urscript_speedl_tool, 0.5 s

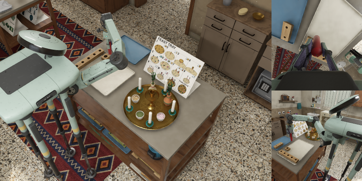R -192 1364 1549, 0 100 2, -24 2 -97, 26. Base. Camera 2377, 0 78 63, 100 -1 0

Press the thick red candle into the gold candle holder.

speedl(in_tool([0.174, 0.143, -0.069, 0.00, 0.00, 0.00]), a=5)
rq_move(219)
set_base([0.000, 0.000, 0.000])
